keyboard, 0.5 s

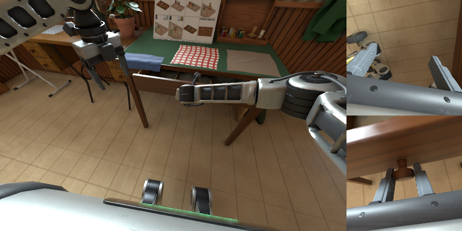R 86 420 451, 16 70 69, 97 0 -23, 32. L -204 236 347, 0 100 0, 59 0 81, 90. Base. Head 8 52. Camera 1101, 0 79 62, 100 0 0

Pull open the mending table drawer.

R> a8 s35 x6
